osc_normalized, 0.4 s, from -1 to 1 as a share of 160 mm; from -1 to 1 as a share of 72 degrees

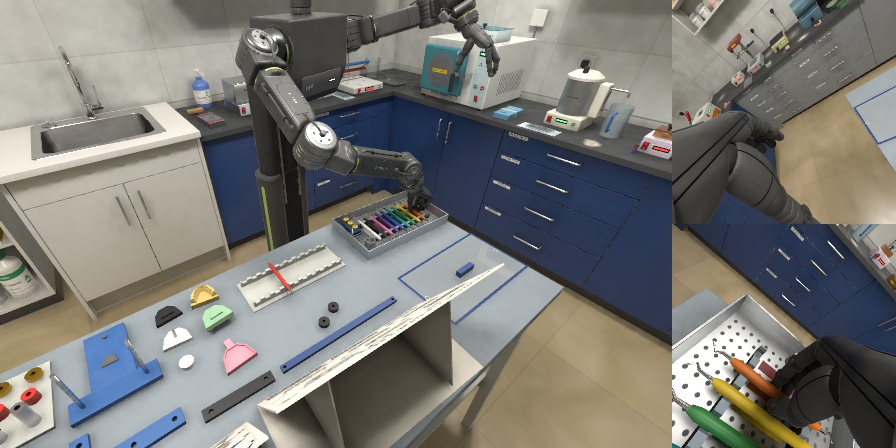R 489 25 22, -5 -13 -99, 35 92 -14, 5, tips 13 30 104, 20 47 106, 6 48 105, -8 36 47, -18 35 43. L 538 181 439, 0 0 -100, -100 0 0, 81, tips 13 10 103, 18 -89 104, 3 -90 105, -11 -90 102, -24 -88 86. Base. Camera 828 -864 647, -48 64 -60, 80 60 0

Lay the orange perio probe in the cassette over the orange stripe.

[-0.001, 0.002, 0.007, 0.000, 0.000, 0.000, 0.85, -0.016, -0.089, 0.028, 0.004, 0.048, 0.013, 0.002, 0.033, 0.009, 0.000, 0.000, 0.000, 0.000, 0.000, 0.000, 0.000, 0.000, 0.000, 0.000, 0.000, 0.000, -1.00, 0.000, 0.000, 0.000, 0.000, 0.000, 0.000, 0.000, 0.000, 0.000, 0.000, 0.000, 0.000, 0.000, 0.000, 0.000, 0.000, 0.000, 0.000]
